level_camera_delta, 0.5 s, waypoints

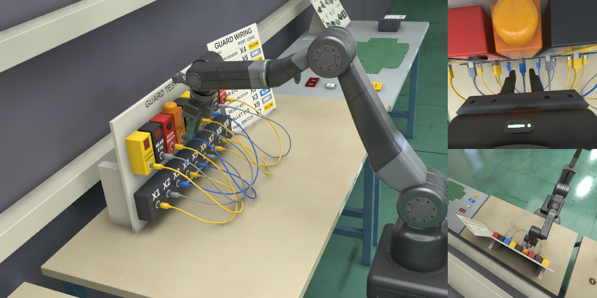R -165 687 1445, -33 93 16, 42 0 91, 28. Base. Camera 914, -5 46 89, 100 10 0

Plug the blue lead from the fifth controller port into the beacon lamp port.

R584456461500500500545 B500500500
